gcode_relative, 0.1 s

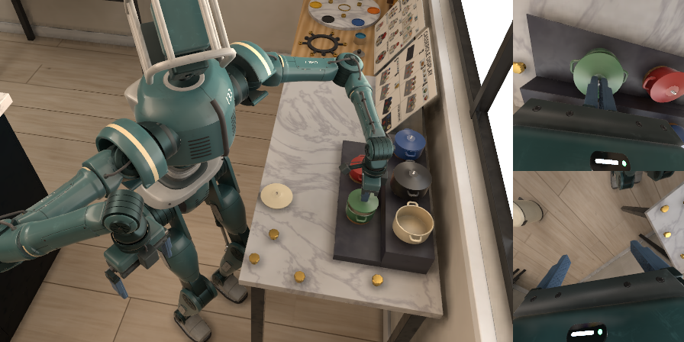R 275 -381 379, 0 0 -100, 0 100 0, 110. L 464 284 126, 0 0 -100, -48 88 0, 5. Base. Camera 737 -598 1216, -41 52 -75, 78 63 1

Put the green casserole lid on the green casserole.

T2 G91 G1 X-0.8 Y-0.3 Z-0.8 A0.0 B0.0 C0.0 S0.0
